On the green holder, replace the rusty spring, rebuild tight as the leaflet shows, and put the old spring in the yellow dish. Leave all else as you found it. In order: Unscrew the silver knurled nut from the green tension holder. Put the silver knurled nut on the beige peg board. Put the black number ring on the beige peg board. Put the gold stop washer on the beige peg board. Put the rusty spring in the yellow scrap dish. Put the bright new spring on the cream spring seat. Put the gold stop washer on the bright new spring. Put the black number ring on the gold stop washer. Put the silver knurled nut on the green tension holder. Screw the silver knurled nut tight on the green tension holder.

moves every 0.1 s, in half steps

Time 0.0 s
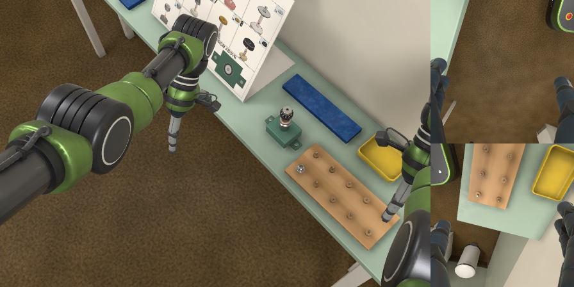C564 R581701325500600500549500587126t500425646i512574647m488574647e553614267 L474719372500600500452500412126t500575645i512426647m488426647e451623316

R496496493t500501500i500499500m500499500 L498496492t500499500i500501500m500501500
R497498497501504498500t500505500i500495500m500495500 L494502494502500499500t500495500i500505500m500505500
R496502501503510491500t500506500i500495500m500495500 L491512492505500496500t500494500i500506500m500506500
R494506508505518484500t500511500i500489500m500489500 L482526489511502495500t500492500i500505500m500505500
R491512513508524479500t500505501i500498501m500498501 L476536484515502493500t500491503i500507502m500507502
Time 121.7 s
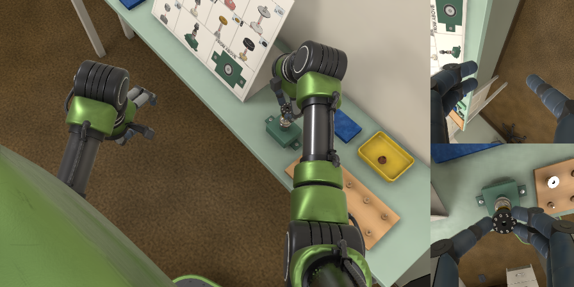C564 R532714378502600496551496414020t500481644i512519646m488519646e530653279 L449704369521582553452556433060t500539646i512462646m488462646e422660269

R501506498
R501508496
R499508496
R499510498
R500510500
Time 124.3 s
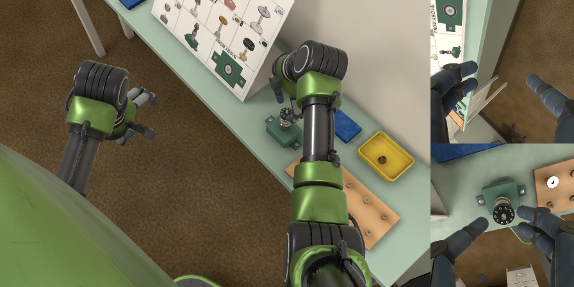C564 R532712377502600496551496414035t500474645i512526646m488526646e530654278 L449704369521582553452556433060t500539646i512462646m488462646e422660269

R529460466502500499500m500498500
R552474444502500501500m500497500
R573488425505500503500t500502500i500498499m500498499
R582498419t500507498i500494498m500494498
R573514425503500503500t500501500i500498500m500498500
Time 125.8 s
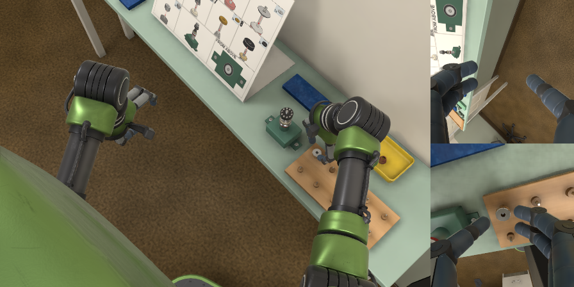C564 R550731359500600500551500414029t500476646i512522647m488523646e533659263 L449704369521582553452556433060t500539646i512462646m488462646e422660269

hold
R499502498
hold
hold
R499512496
R497522497
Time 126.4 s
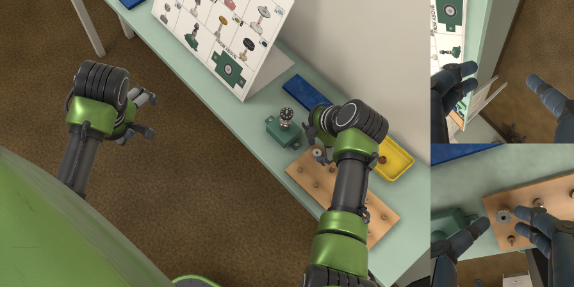C564 R550733359500600500551500414029t500476646i512522647m488523646e533659263 L449704369521582553452556433060t500539646i512462646m488462646e422660269

R497528497
R497522497
R499514496
hold
hold
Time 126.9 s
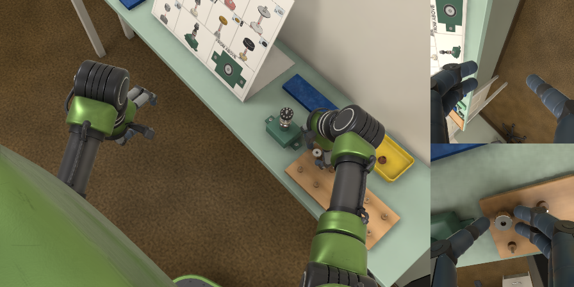C564 R550737359500600500551500414029t500476646i512522647m488523646e533659264 L449704369521582553452556433060t500539646i512462646m488462646e422660269

Rt500505500i500496500m500496500
Rt500512500i500489500m500489500
Rt500502499i500499500m500499500
Rt500508497i500493498m500494498
Rt500514494i500490496m500490496
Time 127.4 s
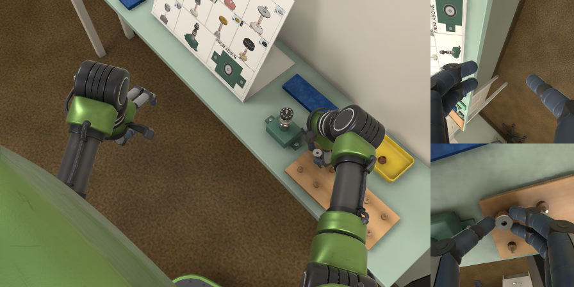C564 R550737359500600500551500414014t500484644i512516646m488516645e533659264 L449704369521582553452556433060t500539646i512462646m488462646e422660269

Rt500520492i500484495m500485495
Rt500514494i500487496m500490497
Rt500511496i500489497m500493498
Rt500510496i500490496
hold
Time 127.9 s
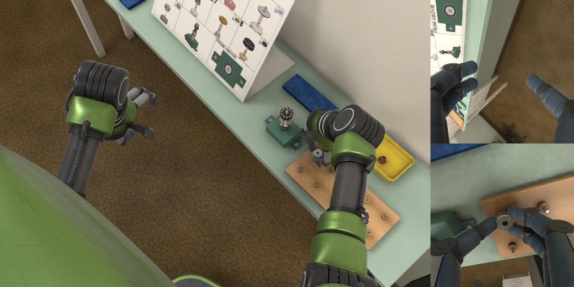C564 R550737359500600500551500414010t500486644i512515646m488513645e533659264 L449704369521582553452556433060t500539646i512462646m488462646e422660269

hold
R499490498
R501478498
R501466498
R499460498500498500500
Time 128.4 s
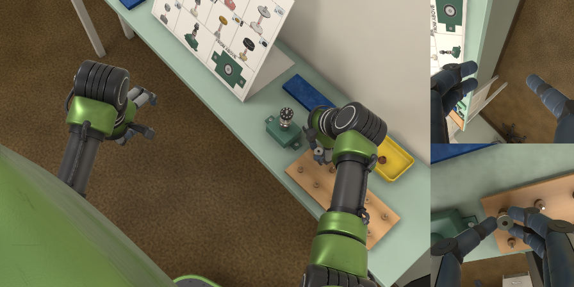C564 R550733359500600500551500414010t500487644i512515646m488514645e533659263 L449704369521582553452556433060t500539646i512462646m488462646e422660269

R496456501500496500500
R493452504500492500500
R488450510500482500500
R483450513500470500500
R479446519500460500500
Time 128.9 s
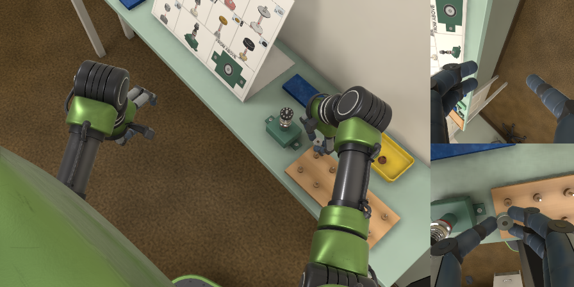C564 R548723361501600500561500421010t500487644i512515646m488514645e533659264 L449704369521582553452556433060t500539646i512462646m488462646e422660269

R477444522500456500500
R473442523500456500500
R472444525500454500500
R470450526499454502500
R467458529499454502500
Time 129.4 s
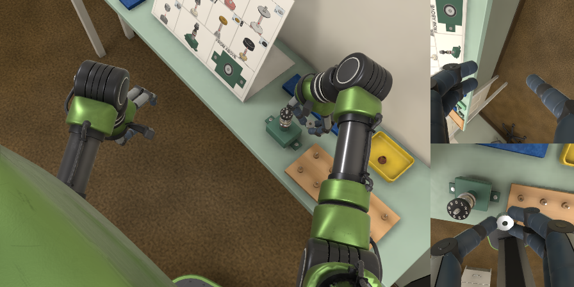C564 R542712366500600500584500446010t500487644i512515646m488514645e534656272 L449704369521582553452556433060t500539646i512462646m488462646e422660269

R461468535498456501500
R456478541500456500500
R457490543500458500500
R460500539500460500500
R469508530500470500500
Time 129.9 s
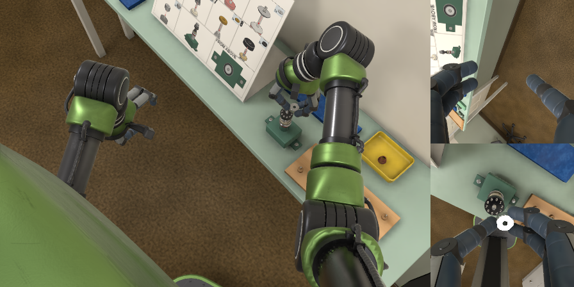C564 R533709375501600500597499475010t500487644i512515646m488514645e534650284 L449704369521582553452556433060t500539646i512462646m488462646e422660269

R477512520501480502500
R488512508501490502500
R496510501
R499508496
R501506496
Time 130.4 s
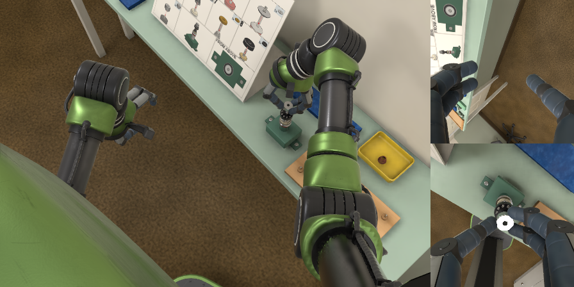C564 R531712377500600500598500481010t500487644i512515646m488514645e534648289 L449704369521582553452556433060t500539646i512462646m488462646e422660269

R501504496
hold
hold
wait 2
R499502498
R499504498
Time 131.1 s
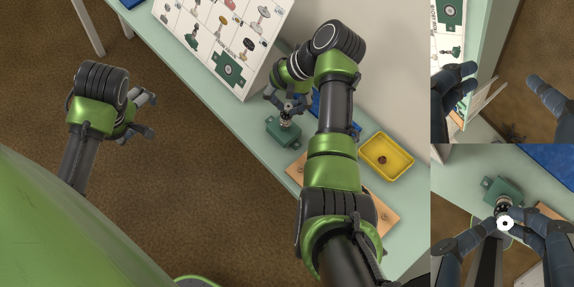C564 R531712377500600500598500481010t500487644i512515646m488514645e534648289 L449704369521582553452556433060t500539646i512462646m488462646e422660269

R499504498
R499504498
hold
R501504496
R501504496
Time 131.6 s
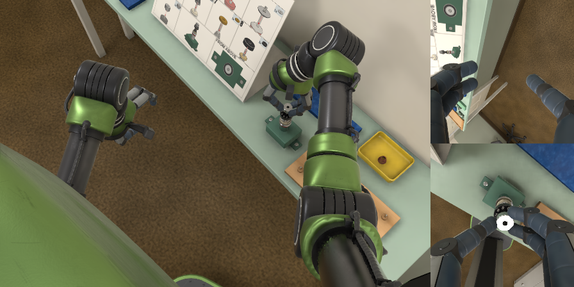C564 R531714377500600500598500481010t500487644i512515646m488514645e534648289 L449704369521582553452556433060t500539646i512462646m488462646e422660269

R501506496
hold
hold
hold
hold
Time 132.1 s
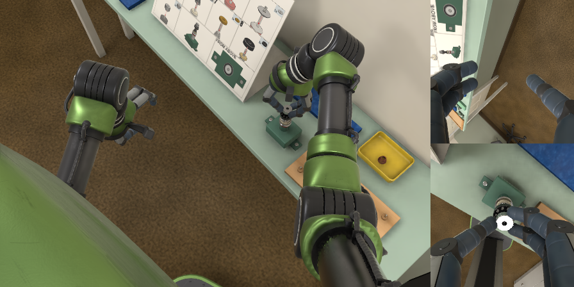C564 R531715377500600500598500481010t500486644i512515646m488513645e534648289 L449704369521582553452556433060t500539646i512462646m488462646e422660269

R502500499500534500500t500509496i500490496
R502500499500570500500
R502500499500596500500
R502498499502604499500t500511496m500492497
R502498499502604499500t500513495i500489496m500491497
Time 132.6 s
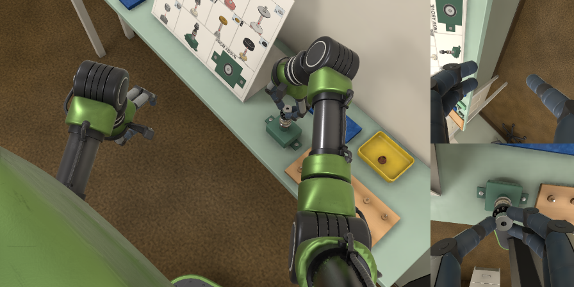C564 R531715377500600499574499433010t500485644i512514645m488513645e532652281 L449704369521582553452556433060t500539646i512462646m488462646e422660269

R504500499502604499500t500515494i500488496m500490496
R504500499502604499500t500513495i500490496m500492497
R502500499502600499500t500511496i500492497m500494497
R501498498502572499500t500504499i500497499m500498499
R501498498502532499500t500499500i500501500m500501500
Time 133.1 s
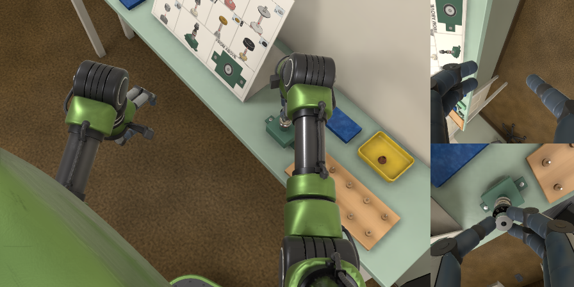C564 R532715377500600500516500401011t500485645i512514646m488513645e528656274 L449704369521582553452556433060t500539646i512462646m488462646e422660269

R501498498500472500500t500498500i500502500m500502500
R501500496500422500500t500497500i500503500m500503500
R501498496500386500500t500496500i500504500m500504500
R499498498501368502500t500495500i500505500m500506501
R498496499501362502500t500495500m500505501
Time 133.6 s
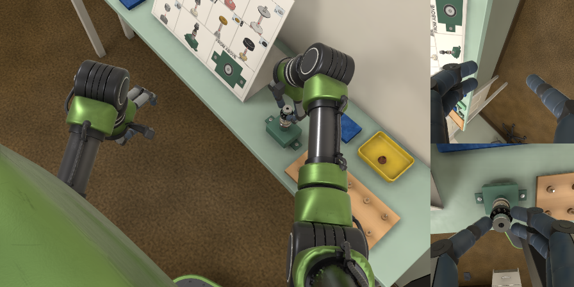C564 R532715377501600499572498431023t500479645i512519646m488519646e531654278 L449704369521582553452556433060t500539646i512462646m488462646e422660269

R496496499501360502500t500497500i500503501m500504501
R497496497501360502500i500502501
R497496497499360502500t500503501i500498501m500497501
R499494496499366502500t500510500i500495500
R497494497499380502500t500507500i500495500m500495500
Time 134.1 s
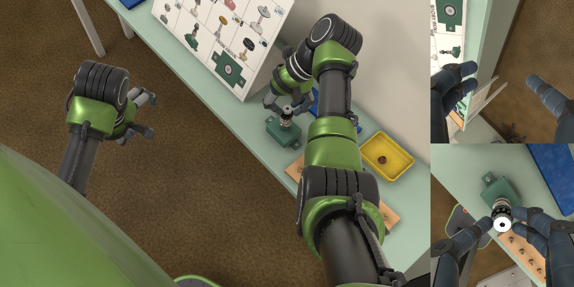C564 R531715377501600501597499525019t500482646i512518647m488518647e535643295 L449704369521582553452556433060t500539646i512462646m488462646e422660269

R497496497498418501500t500505500i500495500m500494500
R499496496498466501500t500501500i500499500m500499500
R501498498498528501500t500505498i500497499m500497499
R501498498498580501500t500510496i500494497m500494497
R501500498500614500500t500507497i500496498m500495498
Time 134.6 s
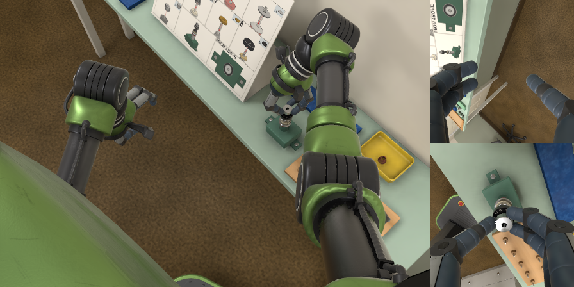C564 R531715377501600500597500523012t500485645i512513645m488515646e535640299 L449704369521582553452556433060t500539646i512462646m488462646e422660269

R502498499500630500500t500507497m500495498
R502498499502638499500t500508497i500496499m500494498
R502498499502640501500t500510496i500495498m500493497
R502498499502640501500t500512495i500494498m500492497
R501498498502638501500t500513494i500493497m500491496
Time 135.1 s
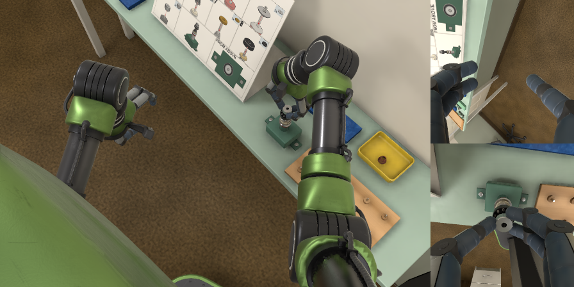C564 R532715377500600499572499430011t500486644i512513645m488514646e532652282 L449704369521582553452556433060t500539646i512462646m488462646e422660269

R501498498502632499500t500514494i500491497m500490496
R501496498504620499500t500511495i500494497m500492497
R499496498504584499500t500504499i500498500m500498500
R499496498504538499500t500499500i500501500m500501500
R499498496502476499500t500498500i500502500m500502500
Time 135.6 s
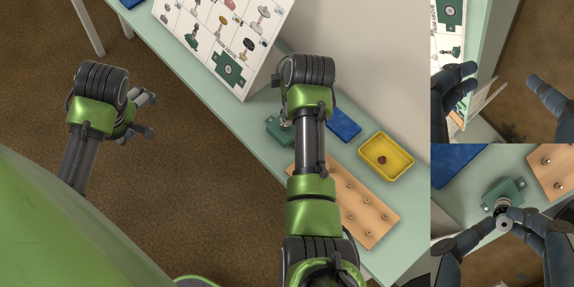C564 R532715377500600500516500401013t500484645i512514646m488516646e528656274 L449704369521582553452556433060t500539646i512462646m488462646e422660269

R499498496502424499500t500497500i500503500m500503500
R499498496500386500500t500496500i500505500m500504500
R498498499500368500500t500495500i500506500m500505500
R498498499501362502500t500495500i500505500
R498496499501360502500t500497501i500503501
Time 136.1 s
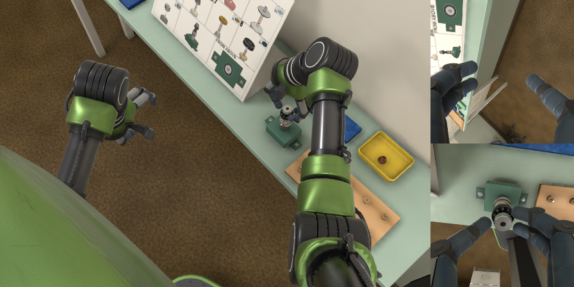C564 R531715377501600499585499447026t500477645i512520646m488521646e532652281 L449704369521582553452556433060t500539646i512462646m488462646e422660269

R499496498501360502500i500502501
R499496496501360502500t500503501i500498501m500497501
R500496494499366502500t500505500i500496501
R498496494498380501500t500506500i500495500m500496500
R498496494498418501500t500506500i500494500m500494500
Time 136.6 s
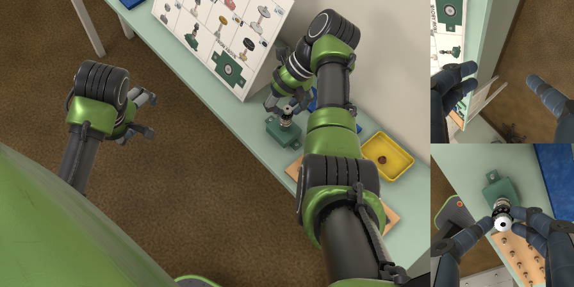C564 R531715377500600501592499540018t500482646i512517647m488518647e535641298 L449704369521582553452556433060t500539646i512462646m488462646e422660269

R498496494498456501500t500505500i500494500m500494500
Rt500503499i500497499m500498499
R501498496t500508496i500494497m500494497
Rt500512495i500491496m500491496
Rt500510496
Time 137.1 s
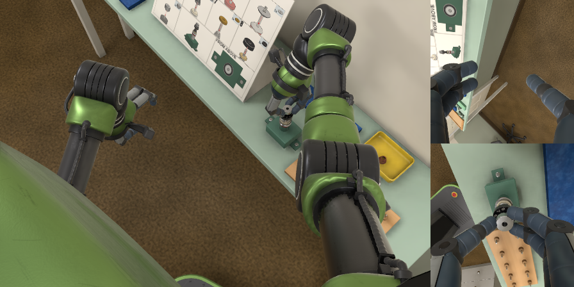C564 R531715377500600500586500551011t500486645i512514646m488515646e534637302 L449704369521582553452556433060t500539646i512462646m488462646e422660269

R501498498500524500500t500512495i500489496m500490496
R501498498500562500500t500513494m500489496
R502498499500602500500t500514494i500489496m500488496
R502498499500624500500
R504498499500636500500t500515494i500489496
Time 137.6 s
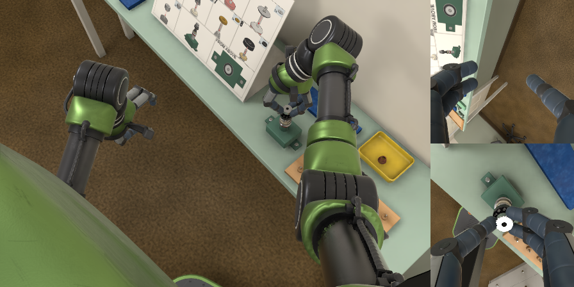C564 R531715377501600499600499495010t500486645i512513646m488514646e534644294 L449704369521582553452556433060t500539646i512462646m488462646e422660269

R504498499502640501500
R504498499502640501500
R503498497502640499500t500514494i500491496m500490496
R503498497502636499500
R503500497504630499500t500513495i500492497m500491497
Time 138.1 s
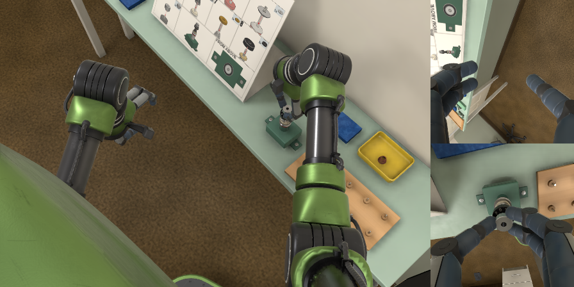C564 R532715377500600498548498412010t500486645i512512646m488513646e530654278 L449704369521582553452556433060t500539646i512462646m488462646e422660269

R501498498504604499500t500507498i500496499m500496499
R501498498504564499500t500501500i500500501m500499500
R501498496502506499500t500499500i500501500m500501500
R499500496500448500500t500498499i500503499m500503499
R499500496499402498500t500497499i500504499m500504499
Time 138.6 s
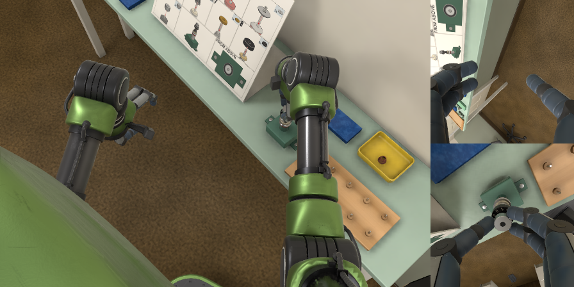C564 R532715377500600499532499405016t500482645i512515646m488515646e529656274 L449704369521582553452556433060t500539646i512462646m488462646e422660269

R499500496500376500500t500495500i500507500m500506500
R499498496501364502500t500494500m500505501
R499496498501360502500m500504501
R499496498501360502500t500498500i500502500
R499496498501360502500
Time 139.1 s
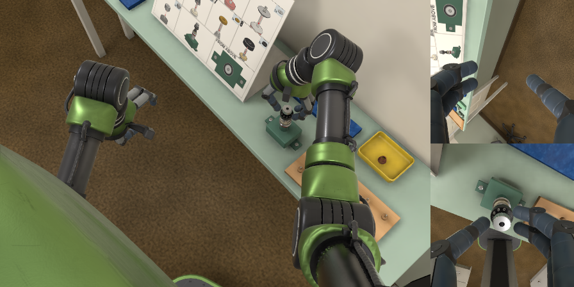C564 R532715377502600500597498475028t500476645i512521646m488521647e533650286 L449704369521582553452556433060t500539646i512462646m488462646e422660269

R499496496499364502500t500508500i500496500m500495500
R499496496499370502500t500510500
R498496494496398501500t500505500m500495500
R498496494498438501500t500499500i500496500m500495500
R501496496498498501500i500496500m500496500
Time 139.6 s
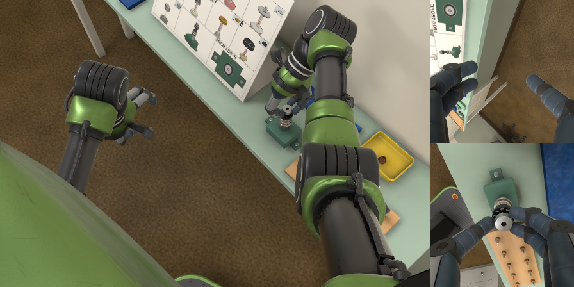C564 R531715377500600500588500548016t500482645i512516646m488515647e535638301 L449704369521582553452556433060t500539646i512462646m488462646e422660269

R501496498500556500500i500496500
R501498498500600500500t500504499i500499500m500498499
R499498498500624500500t500509497i500497498m500494497
R499498498500634500500t500515495i500492497m500490496
R500498500502638501500t500517493i500489495m500489495
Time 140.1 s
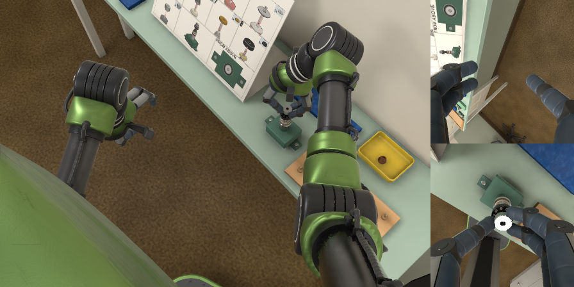C564 R531715377501600499597499474011t500484645i512513646m488511645e534647290 L449704369521582553452556433060t500539646i512462646m488462646e422660269

R502498499502638501500m500490496
R504498499504638499500i500489496m500489496
R504496499504636499500
R503496497504630499500i500490496m500490496
R504496499504604499500t500508497i500495498m500495498
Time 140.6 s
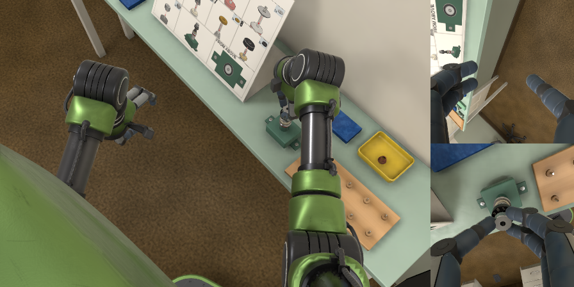C564 R532715377500600499531499405010t500484645i512513645m488511645e529655275 L449704369521582553452556433060t500539646i512462646m488462646e422660269

R504498499504564499500t500501500i500501500m500501500
R502498499502506499500t500499500i500502500m500502500
R501498498502446499500t500497500i500503500m500502500
R501498498499400498500t500496500i500503500m500503500
R501498498500376500500t500495500i500505500m500507500
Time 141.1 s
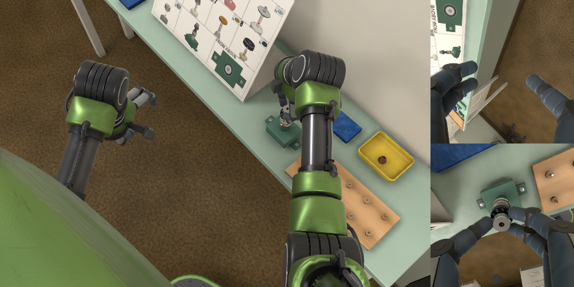C564 R532715377501600499548499412019t500480645i512516646m488515646e529655275 L449704369521582553452556433060t500539646i512462646m488462646e422660269

R499498498501364502500t500495500i500505501m500507501
R499498498501360502500t500498500
R497498497501360502500
R497496497501360502500i500502500m500502500
R499496496499364502500t500508500i500495500m500495500
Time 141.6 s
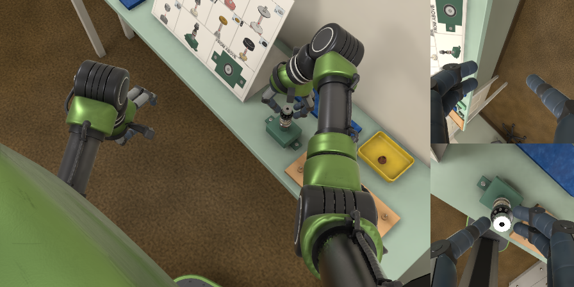C564 R532715377501600501600499495026t500477645i512521646m488521647e534647289 L449704369521582553452556433060t500539646i512462646m488462646e422660269

R499496496499370502500t500509500i500495500m500495500
R498496494496396501500t500504500m500495500
R498496494498438501500t500498500i500495500m500495500
R500496494498474501500t500503499i500499499m500498499
Rt500509497i500495498m500495498
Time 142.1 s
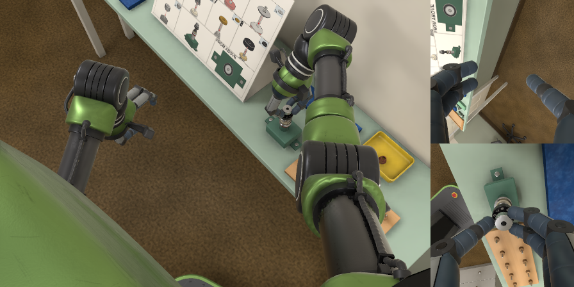C564 R531715377500600500587500550014t500483645i512516646m488514646e535638301 L449704369521582553452556433060t500539646i512462646m488462646e422660269

Rt500515494i500491496m500491496
Rt500511496i500491497m500493497
R502498499499506498500t500511495i500490496m500493497
R502498499499542498500t500513495i500488496m500492497
R501498502500582500500t500511496i500490497m500493498
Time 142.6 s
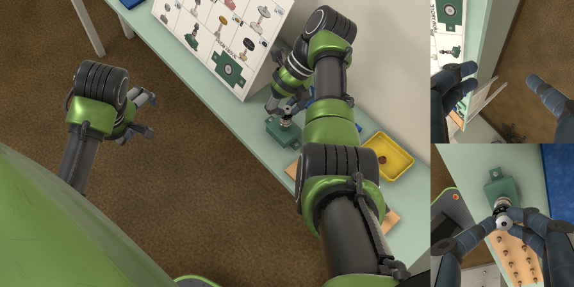C564 R531715377501600499592499539010t500486644i512514646m488513645e535638301 L449704369521582553452556433060t500539646i512462646m488462646e422660269

R501498502502616499500t500513495i500490496m500492497
R502498501502632499500t500515494i500489496m500491497
R502498501502638499500
R502498501502640501500
R502498501504640501500i500490496
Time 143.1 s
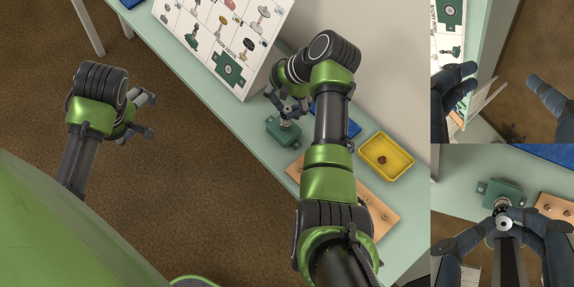C564 R531715377501600498585498447010t500486645i512513646m488512645e533650285 L449704369521582553452556433060t500539646i512462646m488462646e422660269

R502498499504640501500
R504498499504634499500
R504498499504620499500t500511495i500492497m500493497
R504498499504584499500t500504498i500497499m500498499
R503498497504538499500t500499500i500501500m500501500
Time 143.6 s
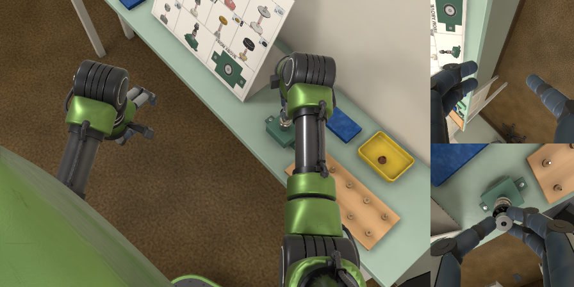C564 R532715377500600499516499401011t500485644i512514646m488513646e528655274 L449704369521582553452556433060t500539646i512462646m488462646e422660269

R501498498502476499500t500498500i500502500m500502500
R501498496500424500500t500497500i500503500m500503500
R501498496500386500500t500496500i500504500m500504500
R499498498501368502500t500495500i500505500m500506500
R498498499501362502500t500495500i500505500
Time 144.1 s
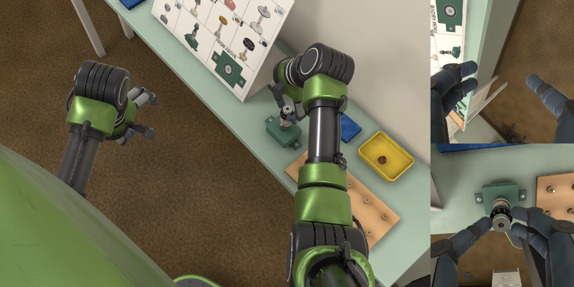C564 R532715377501600499572498430023t500479645i512519646m488519646e531654278 L449704369521582553452556433060t500539646i512462646m488462646e422660269

R498496499501360502500t500497501m500504501
R497496497501360502500
R497498497499360502500t500503501i500497501m500497501
R499498496499366502500t500508500i500491501m500495500
R499496496497378503500t500506500i500496500m500495500
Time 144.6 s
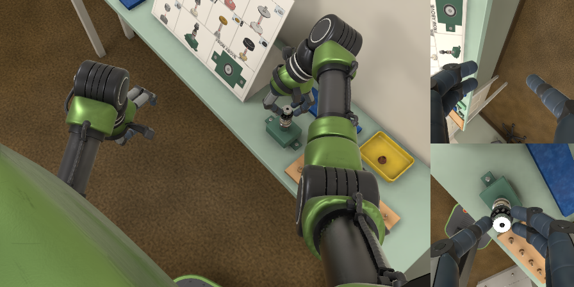C564 R532715377501600501597499524019t500481646i512517647m488518647e535643295 L449704369521582553452556433060t500539646i512462646m488462646e422660269

R498494494497418503500t500506500i500494500m500495500
R499494496498466501500t500502499i500498499m500499499
R501498496499530498500t500507497i500494498m500496498
R501498498499580498500t500511495i500491497m500493497
R501496498500614500500i500493497
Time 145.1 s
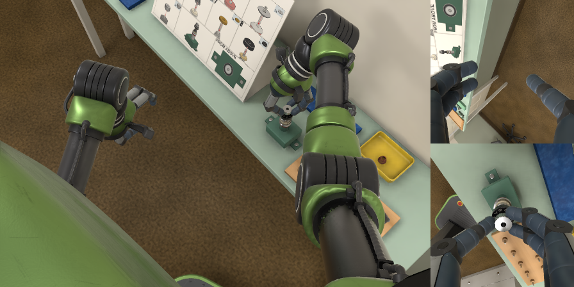C564 R531715377501600500597499523011t500485645i512512646m488514645e535640298 L449704369521582553452556433060t500539646i512462646m488462646e422660269

R502496499501630502500t500511495i500493497m500493497
R502496499502638501500t500513494i500492496m500493497
R502496499502640501500t500514494i500491496m500491497
R502496499502640499500t500515494
R502496499504638499500
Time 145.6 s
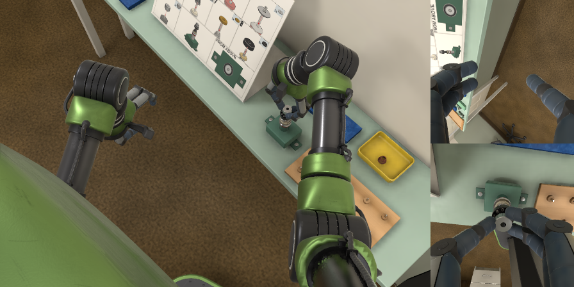C564 R532715377501600498572498430010t500485644i512512645m488513645e532652282 L449704369521582553452556433060t500539646i512462646m488462646e422660269

R504496499504634499500
R502496499504620499500t500511496i500493498m500493498
R502496499504584501500t500504498i500498499m500498499
R502496499504538499500t500499500i500501500m500501500
R501496498502476499500t500498500i500502500m500502500
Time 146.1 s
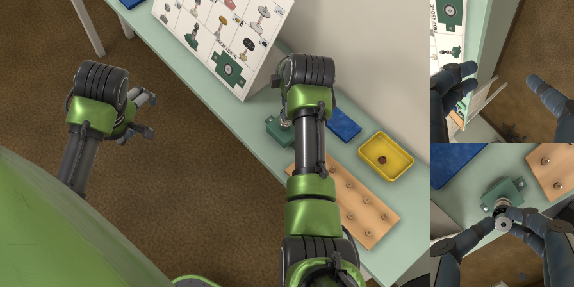C564 R532715377500600499516499401013t500483645i512514646m488515646e528656274 L449704369521582553452556433060t500539646i512462646m488462646e422660269

R499496498502424499500t500497500i500503500m500503500
R499498498500386500500t500496500i500504500m500504500
R498498499501368502500t500495500i500506500m500505500
R498498499501362502500i500506501m500505501
R498498499501360502500
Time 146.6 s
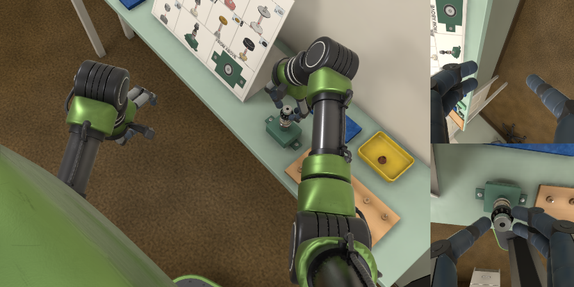C564 R532715377501600499585498447025t500477645i512520646m488520646e532652281 L449704369521582553452556433060t500539646i512462646m488462646e422660269

R499498496501360502500t500499501
R498498494499360502500t500503501i500496500m500496500
R498496494499366502500t500509500i500495500m500495500
R498496494499380502500t500505500i500495500m500495500
R498496494496418501500t500505500i500495500m500495500
